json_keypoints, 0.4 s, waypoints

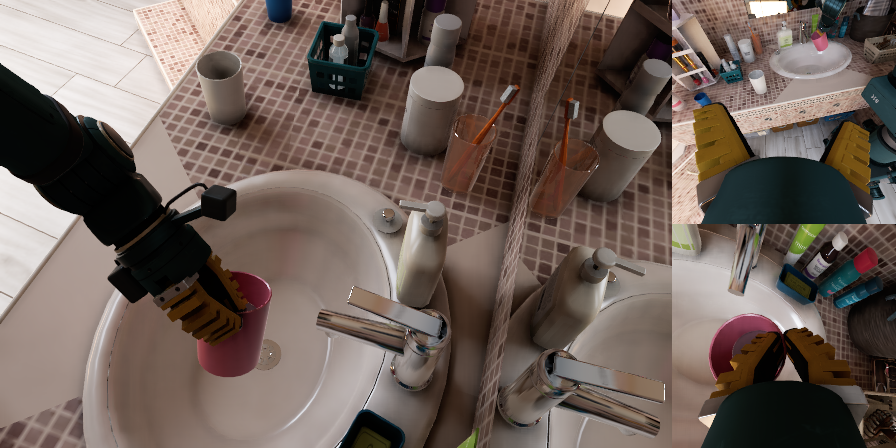R 225 -567 149, -22 -70 -67, -82 -23 52, 1. L 550 47 313, -14 -91 -38, -94 24 -23, 87. Camera 49 -728 640, 54 16 -83, 32 -95 3
{"right": {"points": [251.3, -482.7, 230.2, 233.3, -564.6, 143.7, 215.8, -569.6, 154.7]}, "left": {"points": [566.8, 156.5, 358.3, 499.5, 59.6, 300.4, 600.3, 33.8, 325.2]}}

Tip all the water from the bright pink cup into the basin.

{"right": {"points": [269.3, -484.7, 231.2, 238.2, -569.0, 151.0, 225.6, -575.4, 165.1]}, "left": {"points": [566.9, 156.6, 358.2, 499.6, 59.7, 300.4, 600.4, 33.9, 325.2]}}
